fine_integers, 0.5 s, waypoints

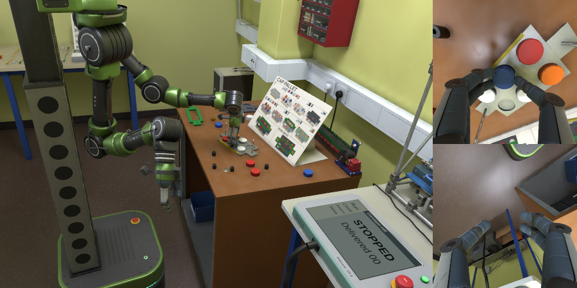R 207 -467 116, 16 0 -99, 55 83 9, 50, tips 0 -34 146, 12 33 146, -12 33 146. L 622 -46 34, -3 -2 -100, 64 77 -3, 31, tips 0 24 144, 12 -24 146, -12 -24 146. Base. Camera -9 -1297 826, 34 79 -50, 93 -38 4
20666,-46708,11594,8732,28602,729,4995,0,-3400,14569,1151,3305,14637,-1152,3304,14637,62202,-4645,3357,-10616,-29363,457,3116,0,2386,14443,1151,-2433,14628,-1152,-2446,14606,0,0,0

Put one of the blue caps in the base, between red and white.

20678,-46650,11623,8729,28597,712,5073,0,-3386,14593,1151,3340,14642,-1151,3340,14642,62263,-4451,2752,-10702,-29273,715,1610,0,935,14009,1151,-1137,14233,-1151,-1245,14296,0,0,0
